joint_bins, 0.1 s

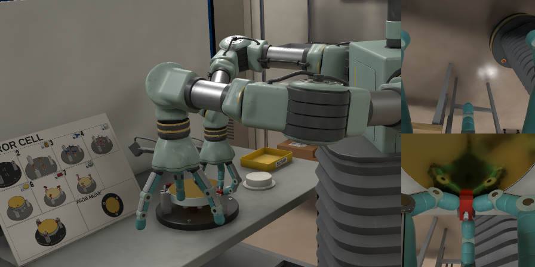R joints 98 33 -112 113 -115 84 37, 447 -137 78, 0 0 -100, -95 -31 0, 24, tips 0 -20 132, 13 7 133, -22 13 132. L joints 103 46 -97 90 -118 113 -83, 535 285 213, 0 0 -100, 0 -100 0, 142, tips 0 82 147, 71 -41 147, -71 -41 147. Torso joints 430. Base. Camera 491 1294 647, 0 -96 -27, -100 2 -6

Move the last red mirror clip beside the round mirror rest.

128 128 128 128 128 128 128 15 128 128 128 128 128 128 128 128 128 128 128 128 128 128 128 128 255 128 128 128 128 128 128 128 128 128 128 128 128 128
